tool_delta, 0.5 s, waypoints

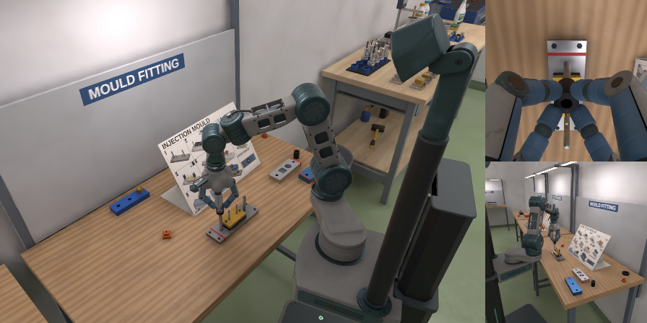R -82 826 890, 2 100 2, -6 -2 100, 20, tips 0 -19 157, 20 0 157, 0 20 157, -19 0 157. Base. Camera 1819, 0 59 81, 100 1 0

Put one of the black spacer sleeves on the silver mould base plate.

R500500536500500500485t500511495i483501491m499481490r518501491 B500500500
